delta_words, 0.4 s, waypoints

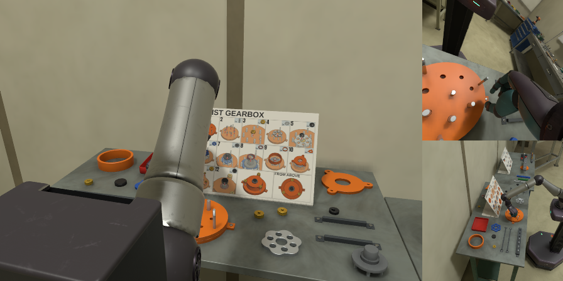R -140 501 862, 0 100 0, -59 0 -81, 11, tips 15 29 124, 15 66 125, 6 44 72, -10 40 65, -22 40 58. Base. Camera 586, -1 36 93, 100 1 0

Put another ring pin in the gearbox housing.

R left 164 up 8 near 17 cw 12t500499500i499500500m500500501r500500501l501499502
